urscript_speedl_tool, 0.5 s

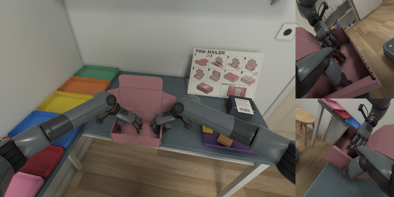R 69 595 427, 1 100 0, -99 1 16, 13, tips 17 40 122, 25 68 124, 6 70 123, -15 69 121. L -97 605 446, 1 100 1, -100 1 5, 81, tips 17 3 123, 28 -94 125, 6 -95 124, -17 -95 121. Base. Head 9 41. Camera 1402, 0 66 75, 100 0 0

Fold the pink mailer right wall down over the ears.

speedl(in_tool([0.000, -0.010, -0.001, 0.00, 0.00, 0.00]), a=5) # right
rq_move(255) # right
set_thumb([0.002, 0.002, 0.000]) # right
set_index([-0.001, -0.003, 0.000]) # right
set_middle([0.000, -0.004, -0.001]) # right
set_ring([0.000, -0.005, -0.001]) # right
speedl(in_tool([0.000, 0.000, 0.000, 0.00, 0.00, 0.00]), a=5) # left
rq_move(47) # left
set_thumb([0.000, 0.000, 0.000]) # left
set_index([0.000, 0.000, 0.000]) # left
set_middle([0.000, 0.000, 0.000]) # left
set_ring([0.000, 0.000, 0.000]) # left
set_base([0.000, 0.000, 0.000])
set_head([0.00, 0.00])
